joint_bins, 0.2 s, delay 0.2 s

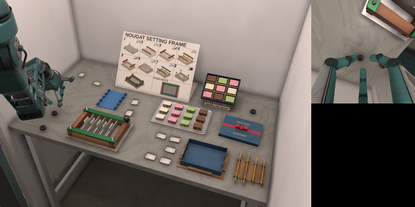R joints -96 22 75 -26 -66 -138, 71 479 91, 0 -1 -100, -52 -85 0, 38, tips 0 -27 153, 23 14 152, -24 14 152. Torso joints 845. Base. Camera 381 -724 1012, 10 77 -63, 99 -14 0

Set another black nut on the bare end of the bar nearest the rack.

126 129 118 125 135 134 65 128 128 128 128 128 128 128 128 128 128 128 128 128
